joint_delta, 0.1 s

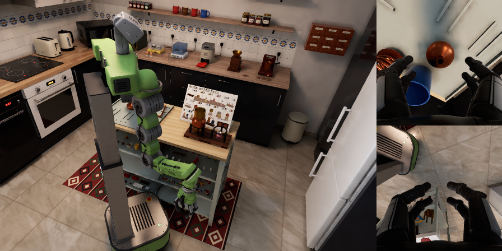R joints 71 -1 -5 124 105 157 103, 150 -498 72, -9 -4 -100, 43 -90 0, 31, tips 18 -24 147, 18 23 146, -18 24 147, -18 -24 146. L joints 76 6 57 38 134 128 46, 190 664 124, 0 -1 -100, -98 21 -1, 103, tips 19 59 147, 18 -60 147, -18 -59 147, -18 59 147. Torso joints 809. Base. Camera -207 -1132 1109, 39 72 -58, 90 -44 6

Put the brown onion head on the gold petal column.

R500500500500501499501499t500500500i500499500m500500500r500500500 L500502454517530445533500t500500500i500500500m500500500r500500500 B500500500
